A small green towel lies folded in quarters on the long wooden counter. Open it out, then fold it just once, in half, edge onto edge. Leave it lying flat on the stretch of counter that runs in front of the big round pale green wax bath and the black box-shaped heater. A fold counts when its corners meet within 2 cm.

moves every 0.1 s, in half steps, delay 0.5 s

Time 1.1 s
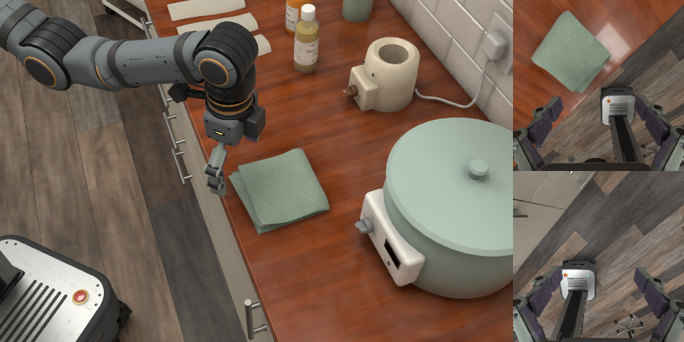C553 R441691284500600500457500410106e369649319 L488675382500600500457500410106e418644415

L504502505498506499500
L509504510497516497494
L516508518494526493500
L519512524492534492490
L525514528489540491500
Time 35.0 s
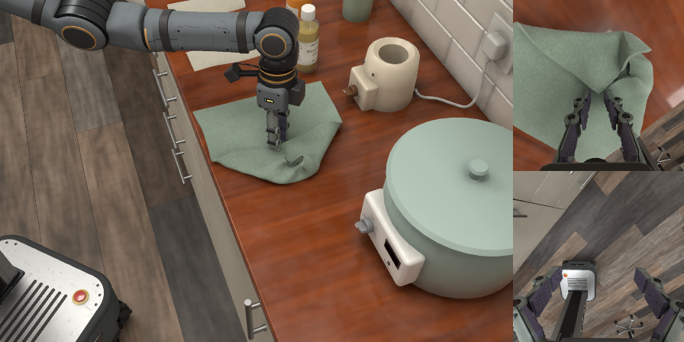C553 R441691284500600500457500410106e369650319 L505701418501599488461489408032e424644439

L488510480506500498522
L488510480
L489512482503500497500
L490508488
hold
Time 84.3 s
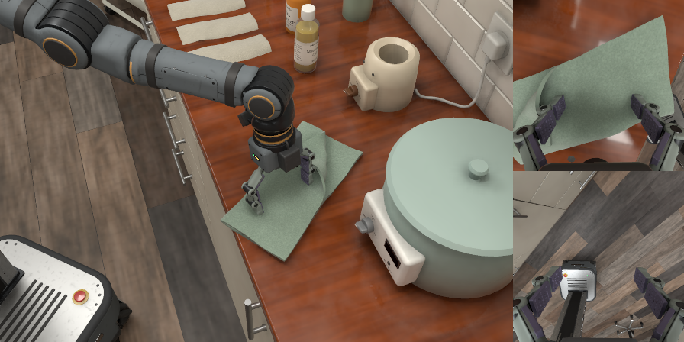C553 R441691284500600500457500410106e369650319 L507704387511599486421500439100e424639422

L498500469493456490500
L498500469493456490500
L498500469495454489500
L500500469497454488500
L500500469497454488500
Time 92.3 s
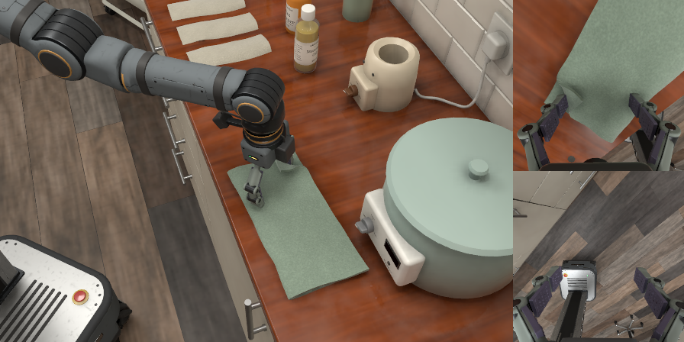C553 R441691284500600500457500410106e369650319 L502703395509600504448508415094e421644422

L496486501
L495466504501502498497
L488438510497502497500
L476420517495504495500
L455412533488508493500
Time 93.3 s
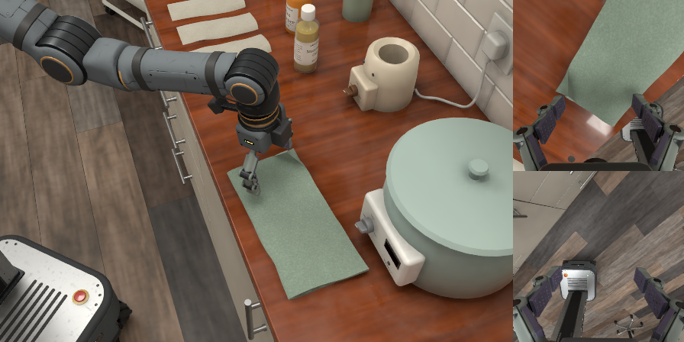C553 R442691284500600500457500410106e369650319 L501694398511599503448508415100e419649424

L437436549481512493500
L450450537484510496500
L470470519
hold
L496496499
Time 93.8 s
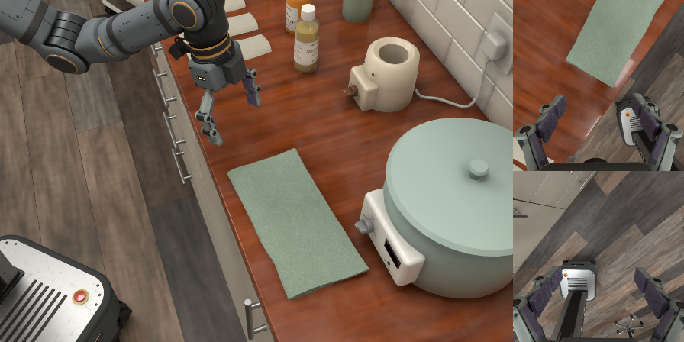C553 R441691284500600500457500410106e369650318 L485676410521597485440500420097e411663445

hold
hold
hold
hold
hold
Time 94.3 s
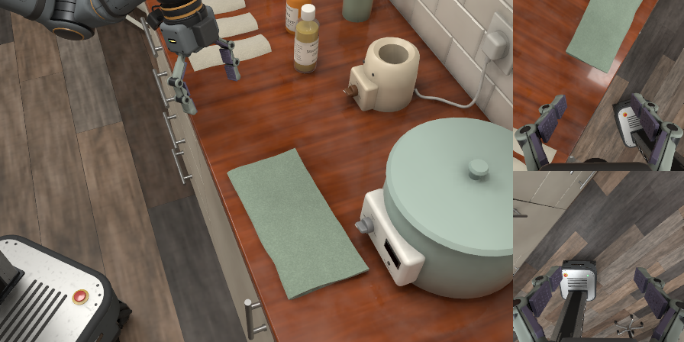C553 R441691284500600500457500410106e369650318 L478668416522594475436495423097e408661465

hold
hold
hold
hold
hold
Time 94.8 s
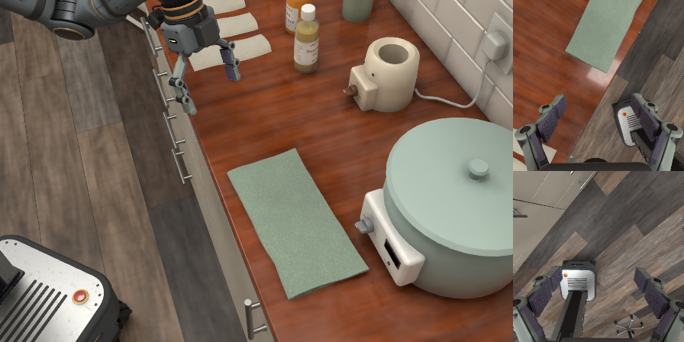C553 R441691284500600500457500410106e369650319 L477668416522594475436495423097e408661465

hold
hold
hold
hold
hold
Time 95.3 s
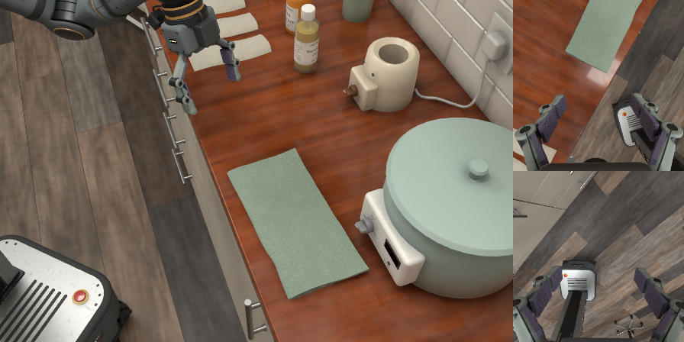C553 R441691284500600500457500410106e369650319 L478668416522594475436495423097e408661465

hold
hold
hold
hold
hold
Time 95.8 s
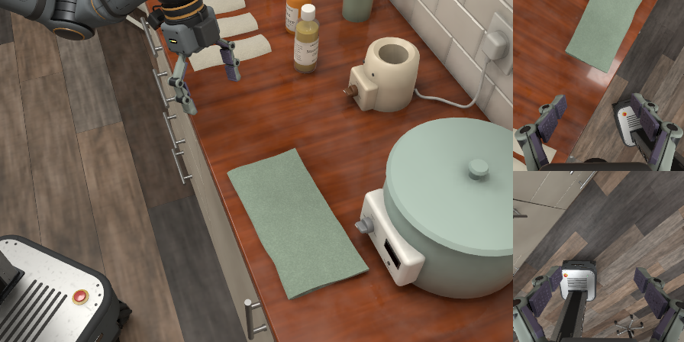C553 R441691284500600500457500410106e369650319 L478668416522594475436495423097e408661465

done
